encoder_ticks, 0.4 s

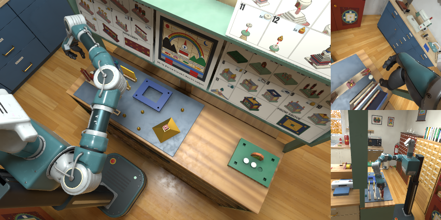R joints 99 -18 -91 52 120 -71 -47, 459 324 186, 6 -12 -99, -41 90 -14, 33, tips 15 22 124, 24 71 125, 7 71 125, -10 41 66, -21 39 60. Torso joints 690. Base. Camera 186 -445 1027, 30 26 -92, 56 -82 -5
3176,1845,1012,2643,3415,1238,1512,33,15,22,124,24,71,125,7,71,125,-10,41,66,-21,39,60,690,0,0,2048

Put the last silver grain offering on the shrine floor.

3176,1843,1012,2640,3415,1238,1511,34,15,23,124,23,71,125,7,71,125,-10,41,65,-21,39,60,690,0,-4,2047
